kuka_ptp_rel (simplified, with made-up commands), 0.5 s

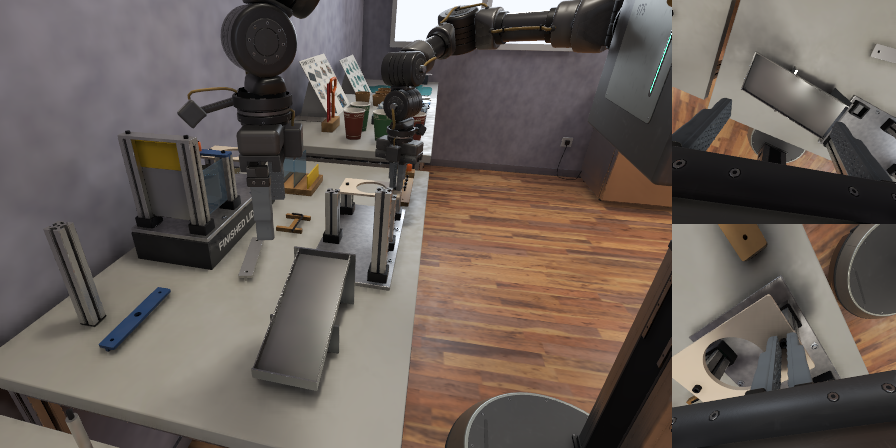R joints 88 29 -108 97 -71 -4 83, 516 -218 905, 0 0 -100, -97 26 0, 9. L joints 113 28 -127 79 -69 25 -23, 609 315 1067, 0 0 -100, 30 -95 0, 110. Torso joints 805. Base. Camera 385 748 1301, 26 -84 -47, -95 -30 1

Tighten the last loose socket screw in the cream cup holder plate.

R: PTP_REL {A1 -1.73, A2 0.38, A3 3.03, A4 -0.41, A5 -2.44, A6 -1.20, A7 63.13}
R: GRIP(0.4)
